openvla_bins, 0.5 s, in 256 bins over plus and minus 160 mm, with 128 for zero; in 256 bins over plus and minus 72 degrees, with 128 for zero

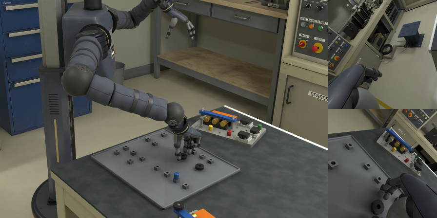R 68 156 1565, -3 91 40, 55 -32 77, 40, tips 15 19 124, 24 74 125, 6 75 125, -10 40 66, -22 39 60. L 76 -346 2133, -3 91 40, -100 -2 -4, 96, tips 15 12 123, 21 -106 124, 4 -106 125, -12 -107 122, -28 -104 102. Base. Camera 802, 3 -91 -41

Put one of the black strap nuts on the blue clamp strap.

128 132 130 128 128 128 80 128 133 128 128 124 128 128 124 128 128 128 128 128 128 128 128 128 128 128 128 128 255 128 128 128 128 128 128 128 128 128 128 128 128 128 128 128 128 128 128
